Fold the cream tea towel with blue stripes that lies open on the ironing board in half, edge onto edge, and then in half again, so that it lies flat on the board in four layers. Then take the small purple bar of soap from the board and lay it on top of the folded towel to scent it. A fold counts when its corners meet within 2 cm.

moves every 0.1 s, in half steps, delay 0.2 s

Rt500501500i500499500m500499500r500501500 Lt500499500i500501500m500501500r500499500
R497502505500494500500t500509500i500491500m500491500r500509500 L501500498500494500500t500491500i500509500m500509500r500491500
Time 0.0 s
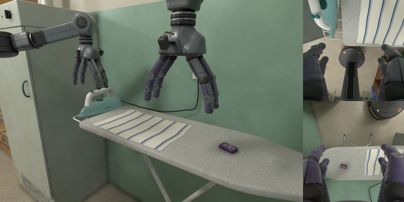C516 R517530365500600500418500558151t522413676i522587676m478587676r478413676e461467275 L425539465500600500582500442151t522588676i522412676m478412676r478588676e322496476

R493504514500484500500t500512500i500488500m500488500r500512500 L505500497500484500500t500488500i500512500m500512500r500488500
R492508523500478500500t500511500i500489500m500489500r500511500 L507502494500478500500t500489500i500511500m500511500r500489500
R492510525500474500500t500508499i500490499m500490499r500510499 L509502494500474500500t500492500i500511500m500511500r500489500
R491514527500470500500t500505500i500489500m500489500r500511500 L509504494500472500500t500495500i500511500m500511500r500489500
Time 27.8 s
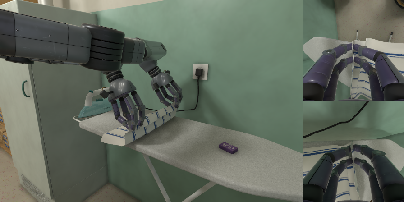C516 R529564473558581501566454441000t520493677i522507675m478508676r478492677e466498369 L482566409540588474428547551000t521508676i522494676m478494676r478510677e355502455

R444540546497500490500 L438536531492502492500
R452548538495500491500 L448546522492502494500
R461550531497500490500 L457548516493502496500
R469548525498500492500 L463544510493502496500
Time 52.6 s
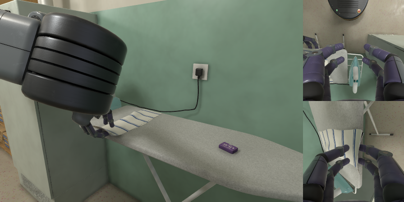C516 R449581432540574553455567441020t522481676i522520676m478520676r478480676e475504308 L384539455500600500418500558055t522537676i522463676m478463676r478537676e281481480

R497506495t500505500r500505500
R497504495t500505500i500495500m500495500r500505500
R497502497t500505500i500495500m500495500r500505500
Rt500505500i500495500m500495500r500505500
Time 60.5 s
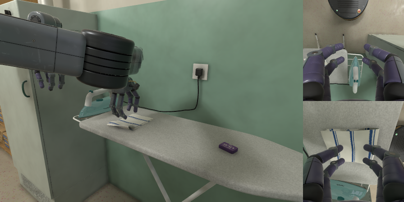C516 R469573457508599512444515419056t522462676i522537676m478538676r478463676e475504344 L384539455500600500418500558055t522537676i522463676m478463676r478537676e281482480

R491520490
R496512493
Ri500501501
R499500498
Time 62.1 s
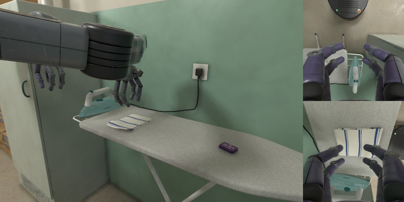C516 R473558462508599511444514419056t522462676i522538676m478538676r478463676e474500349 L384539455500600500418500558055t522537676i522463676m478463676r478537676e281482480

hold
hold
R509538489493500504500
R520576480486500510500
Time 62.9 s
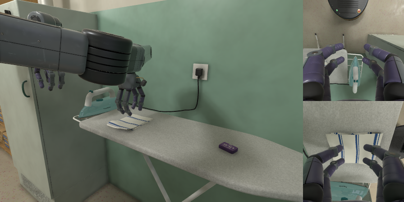C516 R476571459502600503443504418056t522462676i522538676m478538676r478463676e473504351 L384539455500600500418500558055t522537676i522463676m478463676r478537676e281482480

R499532498
R499520498
R497508497
R495508491
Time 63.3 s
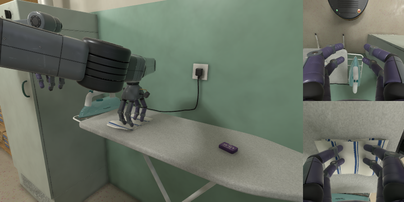C516 R477583457500600500443500418056t522462676i522538676m478538676r478463676e472507352 L384539455500600500418500558055t522537676i522463676m478463676r478537676e281482480

R490508486i500500501
R487508483i500502501
R490506486m500503501
R495504491i500504501m500504502
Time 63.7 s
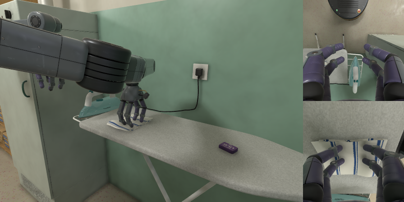C516 R476583456500600500443500418055t522461676i522535675m478535675r478462676e472508350 L384539455500600500418500558055t522537676i522463676m478463676r478537676e281482480

R498494494t500502500i500505501m500505502
R499474498m500505502
R500444500t500501500m500505501
R498418501i500499500m500501500
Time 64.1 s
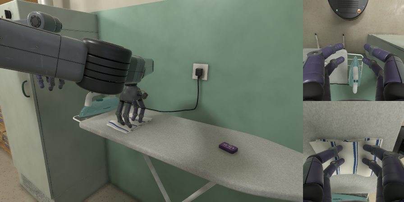C516 R475583454500600500443500418055t522462676i522536676m478535675r478462676e473507348 L384539455500600500418500558055t522537676i522463676m478463676r478537676e281482480

R489412505t500499500m500499499
R482422511m500498499
R486454510
R495486505
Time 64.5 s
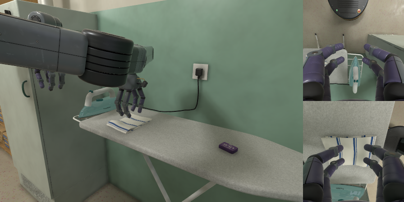C516 R475569454500600500443500418056t522463676i522539676m478540677r478462676e474502348 L384539455500600500418500558055t522537676i522463676m478463676r478537676e281482480

hold
hold
hold
hold
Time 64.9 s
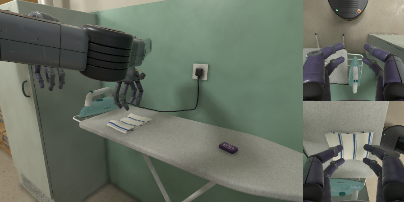C516 R473561456500600500443500418056t522462676i522538676m478538676r478462676e474501350 L384539455500600500418500558055t522537676i522463676m478463676r478537676e281482480

R498498501
hold
hold
hold
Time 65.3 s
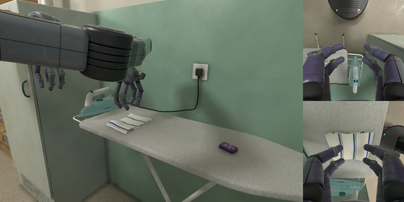C516 R473561456500600500443500418056t522462676i522538676m478538676r478462676e474501350 L384539455500600500418500558055t522537676i522463676m478463676r478537676e281482480

R529510517503500495500
R557522536508500490500
R568528544509500489500
R568528544509500489500
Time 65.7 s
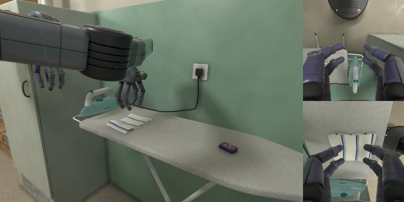C516 R477563458502600502443503418056t522462676i522538676m478538676r478462676e474501351 L384539455500600500418500558055t522537676i522463676m478463676r478537676e281482480

R568526544511500487500
R565524542511500487500
R565524540511500487500
R562524539509500487500
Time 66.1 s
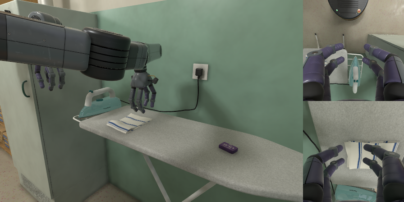C516 R490568467509599507444511418056t522462676i522538676m478538676r478462676e471501357 L384539455500600500418500558055t522537676i522463676m478463676r478537676e281482480

R556524537509500489500
R548524533509500489500
R529532517
R510540506
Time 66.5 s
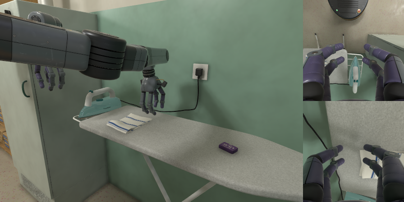C516 R505574477517598514445521419056t522462676i522538676m478538676r478462676e468502364 L384539455500600500418500558055t522537676i522463676m478463676r478537676e281482480

R502534499
R500520500
R498510494
R495504491
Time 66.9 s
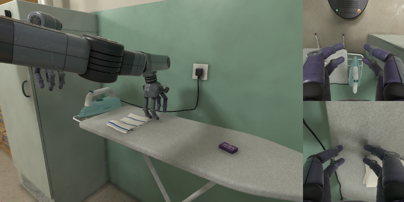C516 R507580479519597516446524419056t522462676i522538676m478538676r478462676e466504367 L384539455500600500418500558055t522537676i522463676m478463676r478537676e281482480

R494504487
R494502485
Rm500504501
R499500496m500505501
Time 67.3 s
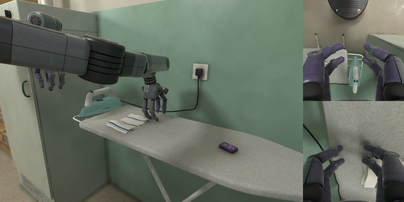C516 R506581477519597516446524420056t522462676i522538676m478534675r478462676e467505365 L384539455500600500418500558055t522537676i522463676m478463676r478537676e281482480

R499490498m500506501
R499474498
R497446495
R490424486m500499500
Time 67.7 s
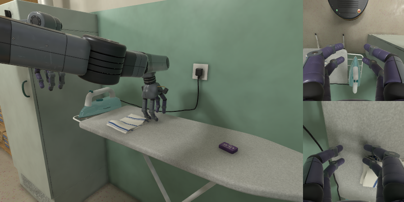C516 R506580476519597516446524420056t522462676i522538676m478538676r478462676e468505363 L384539455500600500418500558055t522537676i522463676m478463676r478537676e281482480

R481416474
R477422467
R483454476
hold
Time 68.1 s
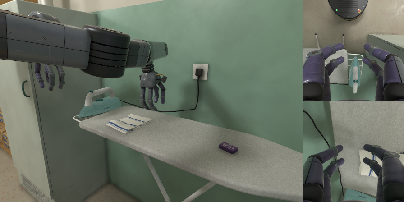C516 R503564472520597516446525420056t522462676i522538676m478539676r478462676e471500358 L384539455500600500418500558055t522537676i522463676m478463676r478537676e281482480

hold
R501500502
hold
hold
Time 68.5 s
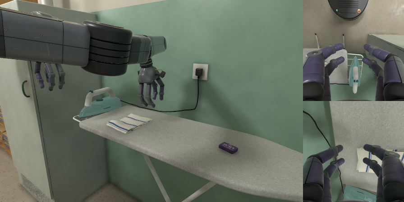C516 R502561470520597516446524420056t522462676i522538676m478538676r478462676e473498354 L384539455500600500418500558055t522537676i522463676m478463676r478537676e281482480

hold
R500498500
hold
hold
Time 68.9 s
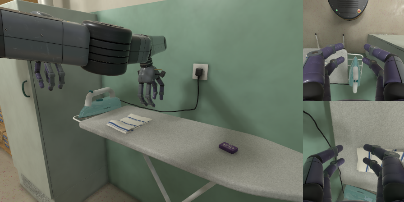C516 R502560470519597516446524420056t522462676i522538676m478538676r478462676e473498354 L384539455500600500418500558055t522537676i522463676m478463676r478537676e281482480

hold
R526498474505518503500t500499500i500501500r500499500
R552496449510538506500t500498500i500502500m500501500r500498500
R571496433514548507500e518492435
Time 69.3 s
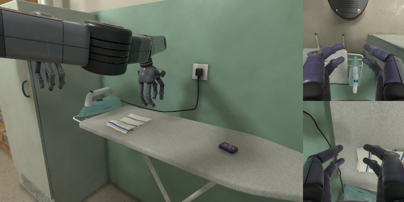C516 R502560470519597516446524420056t522462676i522538676m478538676r478462676e473498354 L384539455500600500418500558055t522537676i522463676m478463676r478537676e281482480

R574496428514552507500t500498500i500503500m500503500r500497500e515492434
R579496423515554508500t500498500
R579498423515556508500t500497500i500503500m500503500r500497500
R582498422517558510500
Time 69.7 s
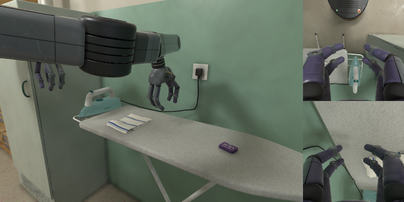C516 R518559455521596518418528449061t522460676i522540676m478540676r478460676e476497342 L384539455500600500418500558055t522537676i522463676m478463676r478537676e281482480

R582502420517558510500t500497500i500503500m500503500r500497500
R584502419517556510500
R584502419517556510500t500497500i500504500m500504500r500496500
R584504419517558510500
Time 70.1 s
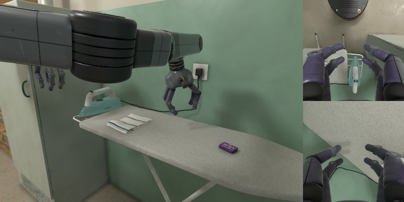C516 R536559438523595521403525493066t522457676i522543676m478542676r478457676e478497328 L384539455500600500418500558055t522537676i522463676m478463676r478537676e281482480

R580510422519556509500t500497500i500504500m500504500r500496500
R579514425519554509500
R575520426517552510500t500498500
R567524434515546510500
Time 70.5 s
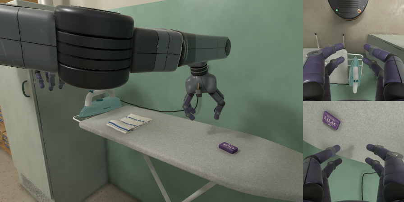C516 R552560423525594524407516532072t522455676i522546676m478545676r478454676e478498319 L384539455500600500418500558055t522537676i522463676m478463676r478537676e281482480

R559532443515540508500
R545540459512530505500
R530548471507520502500
R513532486502510501500
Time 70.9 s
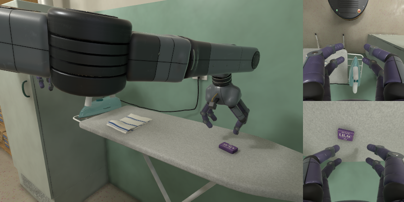C516 R569567407526593526425502566075t522453676i522547676m478547676r478453676e477499315 L384539455500600500418500558055t522537676i522463676m478463676r478537676e281482480

R503510495
hold
hold
hold
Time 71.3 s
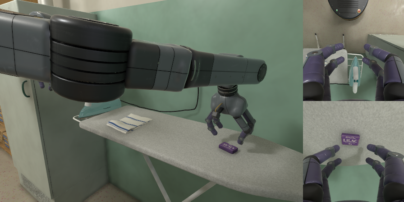C516 R572572405526593526430500571075t522453676i522547676m478547676r478453676e477501316 L384539455500600500418500558055t522537676i522463676m478463676r478537676e281482480

hold
R501502502
R501502502
hold
hold
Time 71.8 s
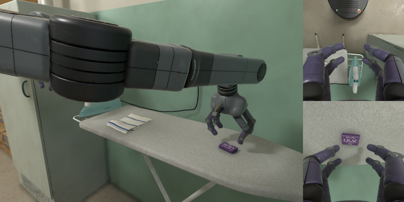C516 R572572405526593526430500571075t522453676i522547676m478547676r478453676e477501316 L384539455500600500418500558055t522537676i522463676m478463676r478537676e281482480

R509504494500516500500
R515512488500528500500
R510524491500520500500
R501532498t500501500i500499500m500499500r500501500
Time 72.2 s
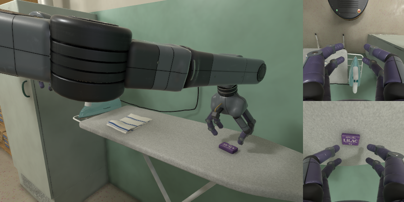C516 R573573404528593525433500574075t522453676i522547676m478547676r478453676e477502316 L384539455500600500418500558055t522537676i522463676m478463676r478537676e281482480

R500534500t500504499i500494499m500494499r500506499
R500530500t500501500i500499500m500499500r500501500
R498518501
hold
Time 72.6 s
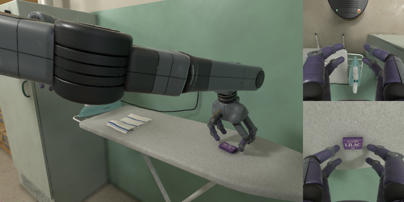C516 R574579403530593522440500580073t522454676i522546676m478546676r478454676e477503318 L384539455500600500418500558055t522537676i522463676m478463676r478537676e281482480

hold
Rt500504500i500496500m500496500r500504500
Rt500511500i500489500m500489500r500511500
Rt500504500i500494500m500494500r500506500
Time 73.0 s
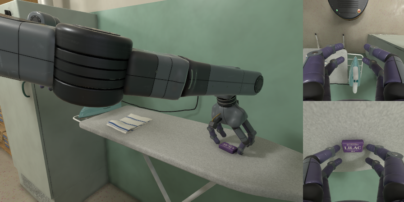C516 R574582403530593523440500580072t522454676i522545676m478546676r478454676e477504318 L384539455500600500418500558055t522537676i522463676m478463676r478537676e281482480

Rt500508499i500487498m500487498r500512499
Rt500513497i500480495m500481495r500519496
Rt500514497i500480496m500481496r500519496
Rt500515497i500481496m500486497r500515497
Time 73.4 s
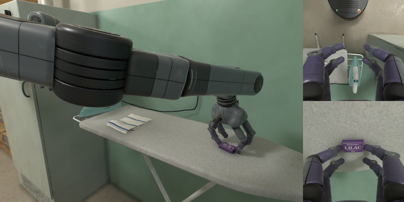C516 R574582403530593522440500580055t522462676i522536675m478535675r478465675e477504318 L384539455500600500418500558055t522537676i522463676m478463676r478537676e281482480

Rm500494499r500506499
Rt500511498i500486497m500502501r500498501
Rt500508499i500489498m500507502r500493502
Rt500506499i500492499m500510503r500490503
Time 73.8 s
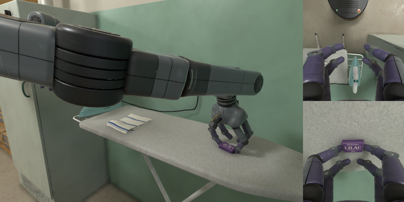C516 R574582403530593522440500580052t522464676i522535676m478518672r478482672e477504318 L384539455500600500418500558055t522537676i522463676m478463676r478537676e281482480

Rt500505499i500494499m500509502r500491502
Rt500504499i500495499m500507501r500493501
R498494501i500496499m500505501r500495501
R489470507t500503500
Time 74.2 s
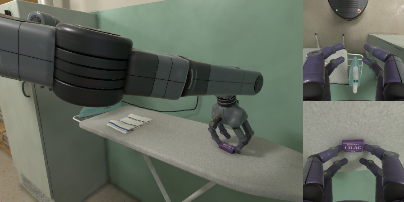C516 R574581403530593522440500580054t522463676i522536676m478528674r478472675e477504318 L384539455500600500418500558055t522537676i522463676m478463676r478537676e281482480

R476444517t500506499i500491499m500498500r500502500
R455438531t500509498i500487497m500493498r500507498
R439450541
R427464551t500508498i500489498m500497499r500503499
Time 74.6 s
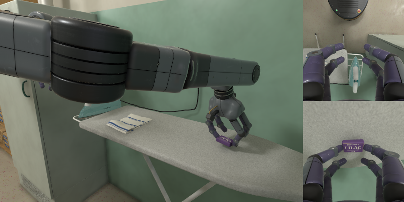C516 R570574406530593523440500580054t522463676i522536676m478530675r478470675e477502316 L384539455500600500418500558055t522537676i522463676m478463676r478537676e281482480

R422474556t500506499i500491499m500502501r500498501e501486496
R417480560t500505499i500493499m500504501r500496501
R415482560t500504499i500494499m500505501r500495501
R412488559t500503500i500495499m500504501r500496501
